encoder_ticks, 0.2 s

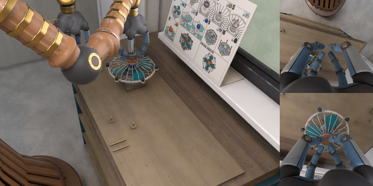R joints 12 34 -59 88 29 -105 -13, 630 39 176, 0 0 -100, 46 89 0, 26, tips 0 -22 179, 24 0 179, 0 23 179, -26 0 179. L joints 40 82 -130 129 -124 66 -109, 415 130 190, 0 0 -100, -87 49 0, 24, tips 0 22 179, 22 0 179, -1 -22 179, -22 0 179. Torso joints 573. Base. Camera 230 -881 819, 33 68 -65, 90 -43 0
2184,2429,1381,3048,2376,856,1900,26,0,-22,179,24,0,179,0,23,179,-26,0,179,2500,2982,569,3520,634,2801,805,24,0,22,179,22,0,179,-1,-22,179,-22,0,179,573,0,0,2048

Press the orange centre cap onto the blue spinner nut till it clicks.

2183,2430,1382,3047,2376,856,1901,42,0,-33,179,34,0,179,0,33,179,-33,0,179,2500,2982,569,3519,634,2801,805,24,0,22,179,22,0,179,-1,-22,179,-22,0,179,573,0,0,2048
